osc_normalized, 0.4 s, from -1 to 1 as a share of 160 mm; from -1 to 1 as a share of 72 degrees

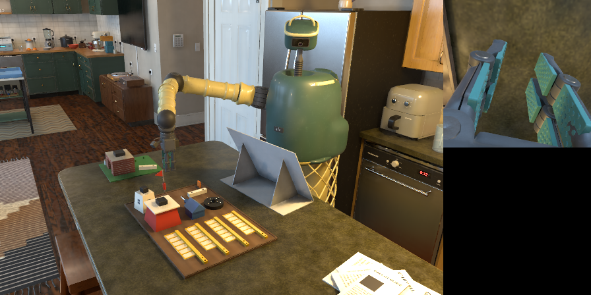R 798 -194 88, -1 0 -100, -42 -91 0, 34. Base. Camera 1781 1099 797, -67 -65 -36, -70 72 0

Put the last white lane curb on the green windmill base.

[0.057, 0.690, 0.062, -0.003, -0.006, 0.111, 0.40, 0.000, 0.000, 0.000]
